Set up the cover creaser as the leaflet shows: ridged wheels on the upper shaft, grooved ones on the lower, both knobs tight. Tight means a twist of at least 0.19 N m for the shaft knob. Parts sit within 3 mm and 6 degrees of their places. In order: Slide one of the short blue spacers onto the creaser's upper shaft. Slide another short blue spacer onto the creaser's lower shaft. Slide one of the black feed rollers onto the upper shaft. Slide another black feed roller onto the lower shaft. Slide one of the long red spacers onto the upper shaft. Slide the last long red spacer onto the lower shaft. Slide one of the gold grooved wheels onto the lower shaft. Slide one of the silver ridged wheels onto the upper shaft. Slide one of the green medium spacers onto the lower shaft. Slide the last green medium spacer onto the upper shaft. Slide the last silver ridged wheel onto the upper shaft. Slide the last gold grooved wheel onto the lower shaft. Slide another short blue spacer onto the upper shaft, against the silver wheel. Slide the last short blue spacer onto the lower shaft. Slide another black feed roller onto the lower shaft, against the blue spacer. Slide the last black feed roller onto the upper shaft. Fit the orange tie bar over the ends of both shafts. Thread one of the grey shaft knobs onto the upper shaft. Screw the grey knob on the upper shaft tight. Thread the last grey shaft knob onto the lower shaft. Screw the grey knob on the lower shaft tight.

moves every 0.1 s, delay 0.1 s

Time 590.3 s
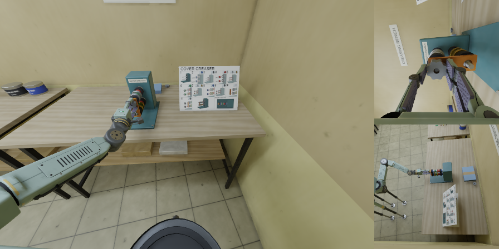C540 R429584393494499600470595499042e411553250 E488540

R500500500498500520500
hold
hold
R500500500500500500521
hold
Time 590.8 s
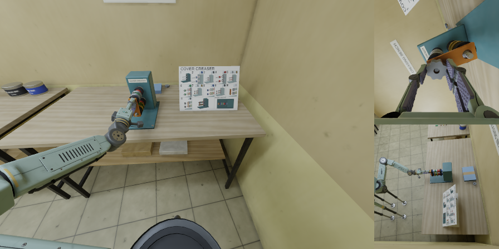C540 R429583393494498600459591499045e413549251 E488540

hold
hold
hold
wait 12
R500499500
R500498500499500500500
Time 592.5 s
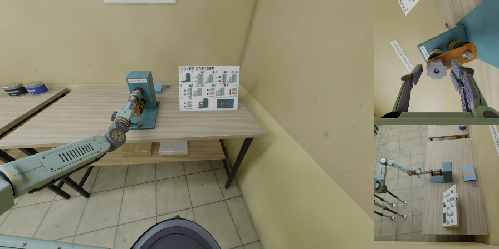C540 R429584393494499600459591499064e413548251 E488540

hold
R500499500499500500500
hold
R500500500499500500500
hold
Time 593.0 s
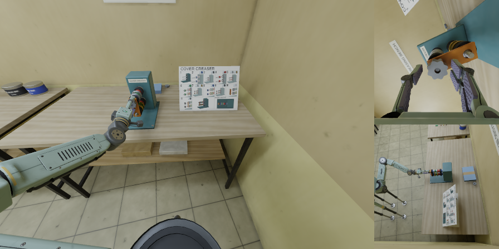C540 R429583393494500600459591497064e413546251 E488540

hold
hold
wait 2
R500501500
R500502500
hold
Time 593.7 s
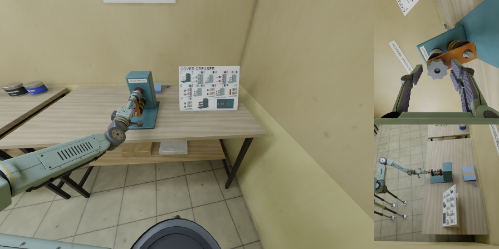C540 R429583393494501600460591497064e413546251 E488540

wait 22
R500499500
R500496500
R500496500
hold
R500500500
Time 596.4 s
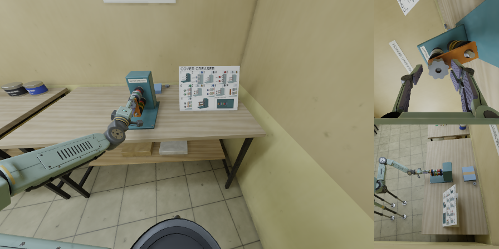C540 R429582393494501600459591497064e414546251 E488540

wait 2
R500499500e497508497
R500498500e493519493
Re491526491
Re491528492
Re494521495
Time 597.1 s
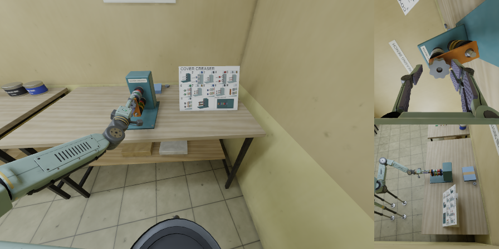C540 R429582393494501600460591497064e411554249 E488540

hold
hold
hold
R500500500500500497500
R500501500501500486500
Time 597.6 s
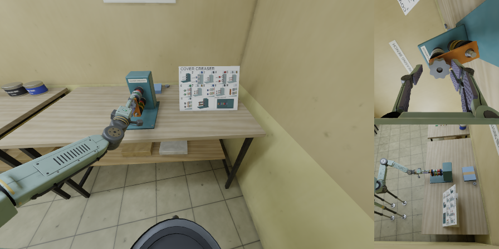C540 R429582393494501600461592497064e410557248 E488540

R500502500502500475500
R500503500502500469500
R500503500502500467500
R501502500502500467500
R500502500502500467500
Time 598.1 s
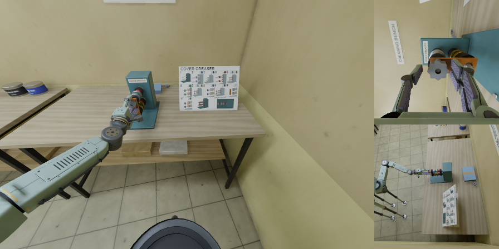C540 R429583393494501600512599500064e408570246 E488540

R500501500502500468500
R500501500502499468500
R501501500502500468500
R500501500502500467500
R499500500502500468500
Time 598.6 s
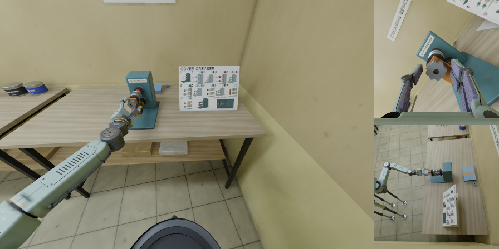C540 R429584393494501600565576503064e407582245 E488540

R499500500502500468500
R500500500502500468500
R500500500502499468500
R500500500501499468500
R500500500502500468500
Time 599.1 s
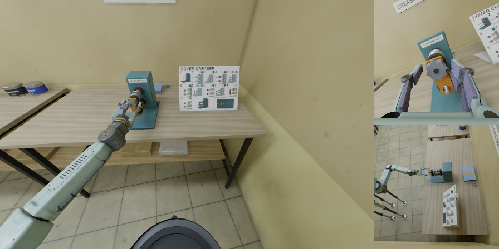C540 R429583393494501600596528506064e408593245 E488540

R499501500502500468500
R499501500502500468500
R500500500502500469500
R500499500502500468500
R501500500502500468500
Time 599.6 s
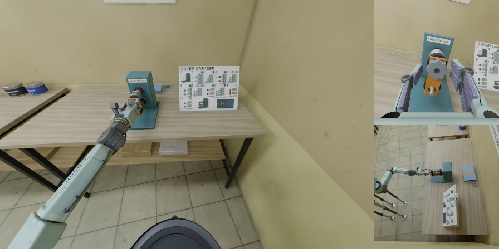C540 R429583393495501600594466505064e411605247 E488540

R500500500502499468500
R501500500502499468500
R501500500502500468500
R500500500502500467500
R499500500502500467500
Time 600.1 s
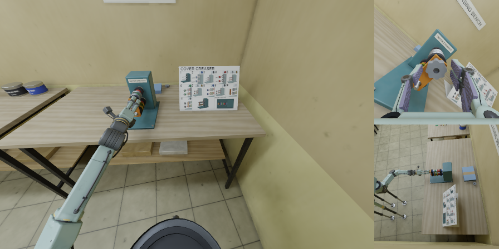C540 R429583393495501600564423504064e417619250 E488540

R500500500502500471500
R500500500501500482500
hold
hold
hold
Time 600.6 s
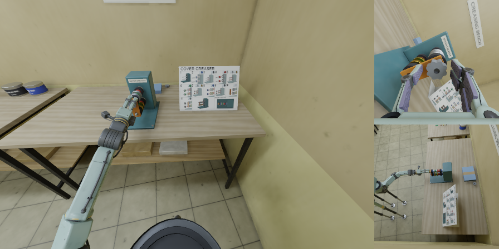C540 R429584393495501600541409503064e420625252 E488540

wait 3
R500500500500500500460
R500500500500500500460
R500500500500500500460
R500500500500500500460
R500500500500500500460
R500500500500500500460
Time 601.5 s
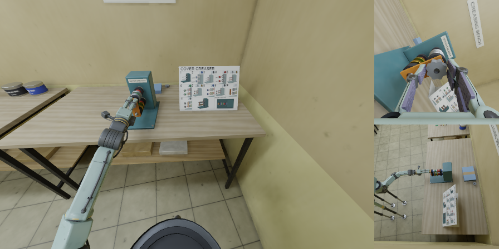C540 R429584393495501600541409503043e420625252 E488540

R500500500500500500490
R500500500500500500490
R500500500500500500490
hold
R500500500
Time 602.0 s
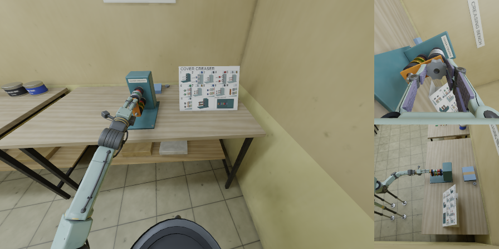C540 R429583393495501600541409504042e420624253 E488540

R500500500500500500500
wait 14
R500500500500500504500
R500500500499500518500
R500500500498500533500
R500500500498500541500
R500500500498500542500
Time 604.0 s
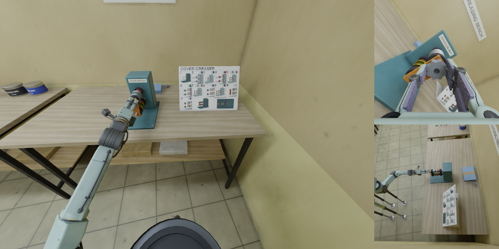C540 R429584393494502600572431506042e415616250 E488540

R500500500498500542500
R500500500498501541500
R500500500497501542500
R500500500497501542500
R500500500498501539500
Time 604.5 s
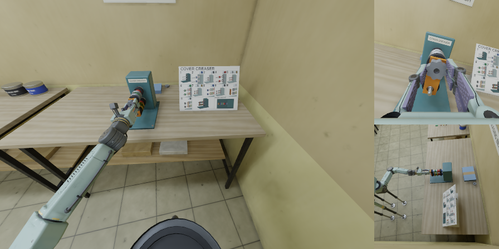C540 R429583393493501600600498507042e409599246 E488540

R500500500498501531500
R500501500500499486500
hold
R500502500
hold
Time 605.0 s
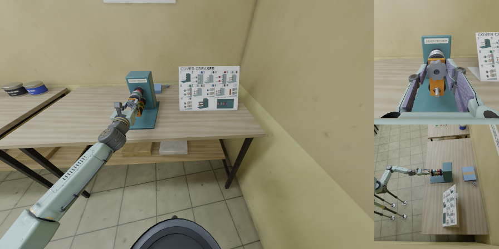C540 R429583393493501600600501507042e409597246 E488540

hold
R500500500500500500522
hold
hold
hold
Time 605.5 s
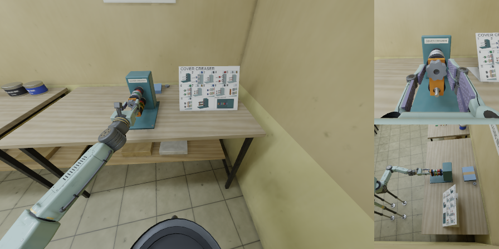C540 R429583393494501600600502506057e409597246 E488540

hold
hold
hold
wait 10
R500498500500500493500
R500498500501500481500
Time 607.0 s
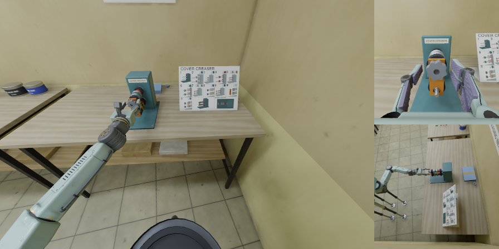C540 R429583393493501600600498507064e409597246 E488540

R500500500502500471500
R500501500502500468500
R500501500502500467500
R501501500502499467500
R501502500502499467500
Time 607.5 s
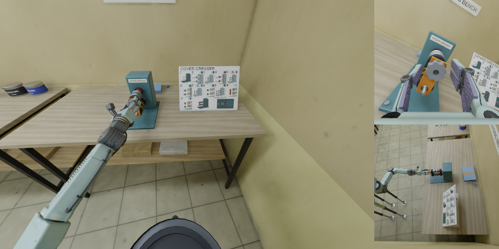C540 R429583393493501600584446506064e413609248 E488540

R501501500502500468500
R499500500502500468500
R499500500501500475500
R500501501501500487500
hold
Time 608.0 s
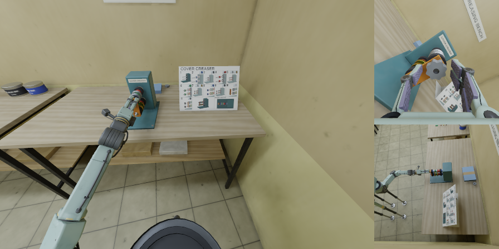C540 R429583393494501600551414504064e417620251 E488540

hold
hold
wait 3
R500500500500500500460
R500500500500500500460
R500500500500500500460
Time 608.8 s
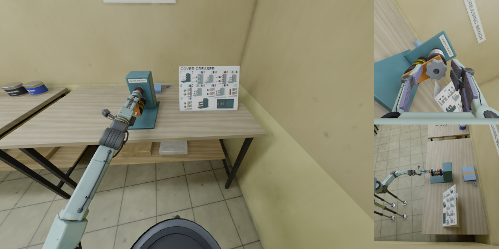C540 R429583393494501600551414504059e417620251 E488540

R500500500500500500460
R500500500500500500460
R500500500500500500460
R500500500500500500490
R500500500500500500490
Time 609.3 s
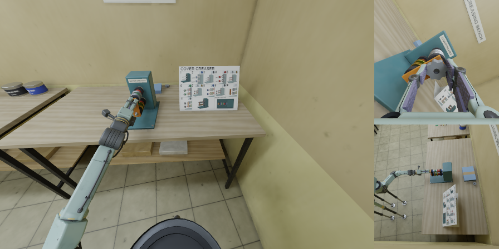C540 R429583393494501600551414504042e417620251 E488540

R500500500500500500490
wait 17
R500500500500500502500
R500500500500500506500
R500500500499500511500
R500500500500500500500
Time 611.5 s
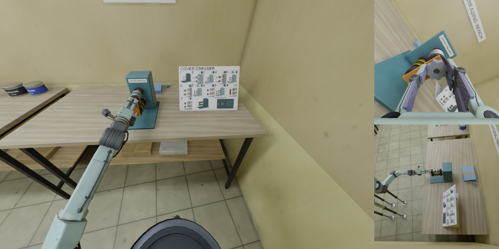C540 R429583393494501600558418505042e416618251 E488540

hold
hold
hold
hold
R500500500500500499522
hold
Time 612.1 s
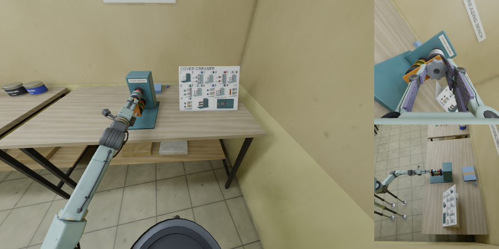C540 R429584393494501600554416504046e417619251 E488540

hold
hold
hold
hold
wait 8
R501498490500500500466
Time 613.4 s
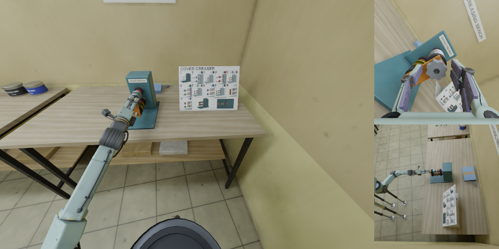C540 R429583393494501600553415504064e417619251 E488540

R501498479
R501497468
R501496464498499499476
R501487471493497497500
R500477483489495495497
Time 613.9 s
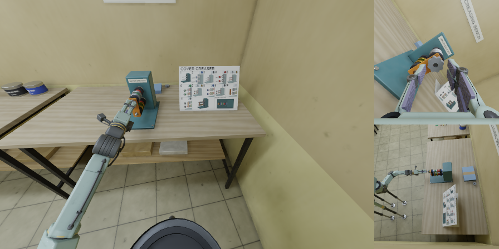C540 R429581379492505600551415508036e416617239 E488540

R500470492486494494500
R501469495485494493507
R501469495485493493500
R501468495485493494508
R501469496486493494500
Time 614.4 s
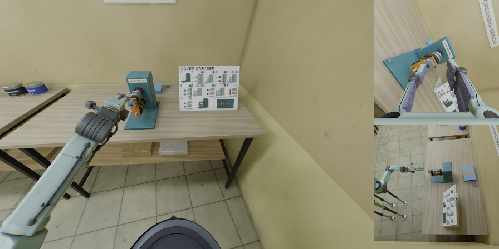C540 R429567376483529594540414533047e408589245 E488540

R501470496486494494505
R501477497489495495500
R500484498493496497500
hold
R500498500
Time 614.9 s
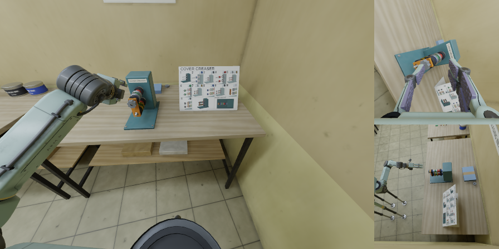C540 R430555374478547586529420552054e408571251 E488540

hold
hold
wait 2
R499502500
hold
R500502500
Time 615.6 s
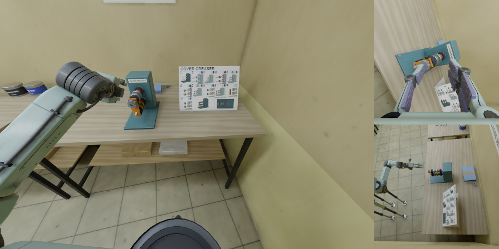C540 R430555374478547586529420552054e408571251 E488540

hold
hold
hold
R499500501499500499500
R498501505497499499500
R497503511495498498500
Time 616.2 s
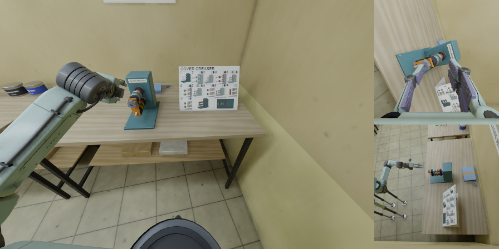C540 R429556376478549584528421554054e408570252 E488540

R495505517493497497500
R494505522490496496500
R495505525487495495500
R498503527486494495500
R500500526485493495500
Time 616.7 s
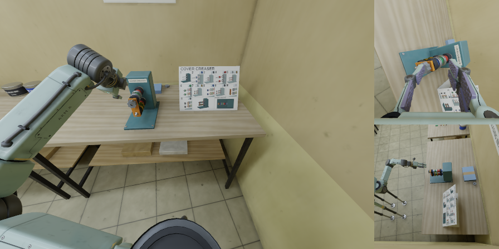C540 R427558386477565572518430569054e411561268 E488540

R504495525485492495500e522466544
R509490522486493495500
R513486519487493495500
R515482515489493495500e530470535
R517481511491494495500
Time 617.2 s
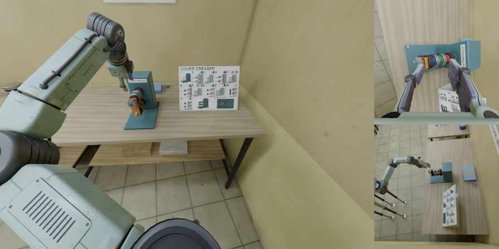C540 R432553397477583551502449586054e424545289 E488540

R517479507492495496500e527475524
R516483505494496496500
R513486503496497497500
R508491501498498498500
R503495501
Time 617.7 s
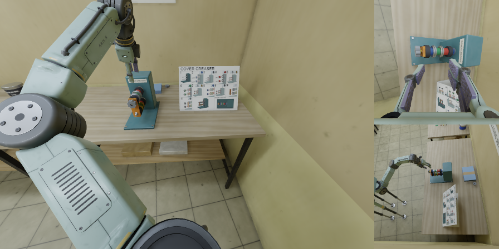C540 R439545399479589540493458590054e435537299 E488540

R501498500
hold
R500500500
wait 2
R500499500
R500496500e503495499
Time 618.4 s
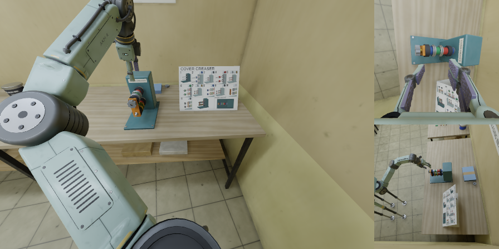C540 R439545400479589541493457590054e435536299 E488540

hold
R501498500
hold
R500500500
hold
B504499499
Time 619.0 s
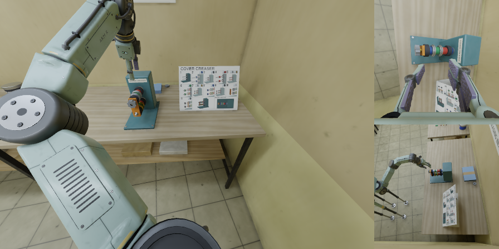C540 R439543400479589541493457590054e436535299 E488540

B510498498
B519497497
B528496496
B536494494
B544492492
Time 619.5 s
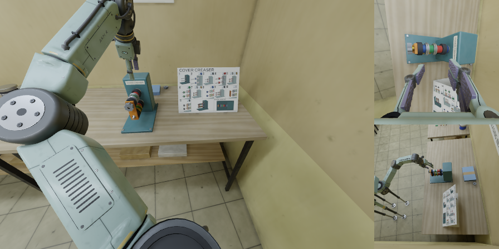C540 R439543400479589541493457590054e436535299 E488540

B550491491
B556490491
B561489490
B565488489
B569488488
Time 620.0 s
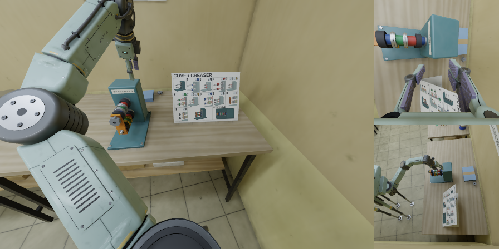C540 R439543400479589541493457590054e436535299 E488540

B571487487
B575487487
B574487487
B574487487
B573487488
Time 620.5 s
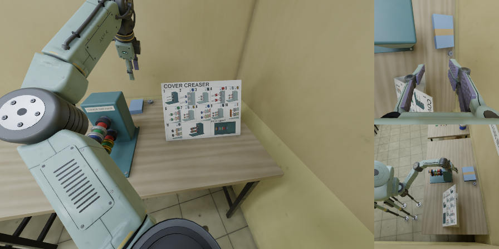C540 R439543400479589541493457590054e436535299 E488540

B570487488
B566488489
B561489489
R500499499500500500500 B556490490
B551491491
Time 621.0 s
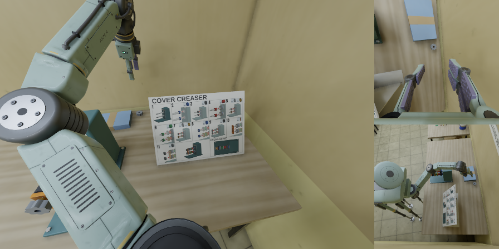C540 R439543399479589540493458590054e436535296 E488540

B543492493
B536494494
B528495495
B519497497
B511498498
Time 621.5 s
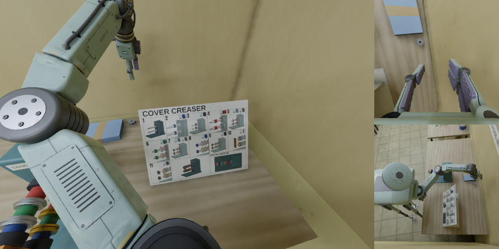C540 R439543400479589540493458590054e436535298 E488540

hold
hold
hold
hold
hold
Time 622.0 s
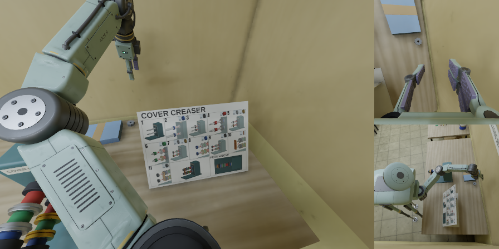C540 R439543400479589540493457590054e436535299 E488540

hold
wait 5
R500502501499500500500
R498510502497501499500
R496523505495502498500e501504504
R493536507492503497500e501505506
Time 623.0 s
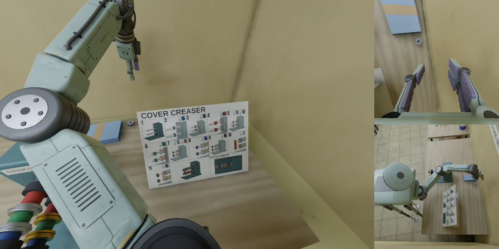C540 R439546400480590538494460591054e437536300 E488540

R491546508489505497500e503507509
R489556507487506495500e504511513
R486561506487505494500e504513514
R482564504487505494500e505514515
R481562501488505495500e505514515
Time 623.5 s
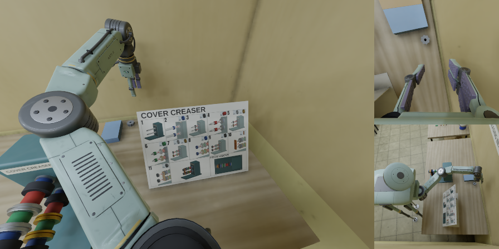C540 R433573404490598520499480598054e439542306 E488540

R478561499489504495500e506515515
R477556498491503495500e506515514
R476549497493503496500e506514513
R477539496495503498500e505512510
R479530496497502499500e504511508
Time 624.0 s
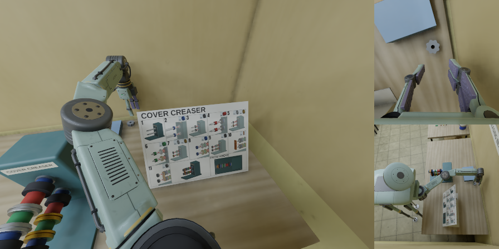C540 R421603403500600502506498600054e442549314 E488540

R482525497498502500500e504510507
R485517498499502500500
R490510499e502504504
R494505500
R498501500500500501500
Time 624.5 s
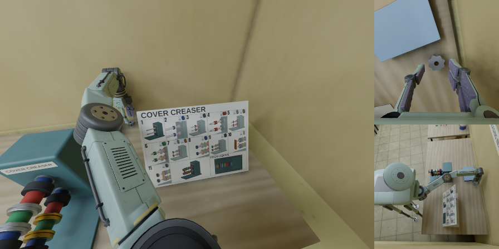C540 R414611402501600500508500600054e444553316 E488540

hold
hold
R500500500
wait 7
R500501500
R500502500
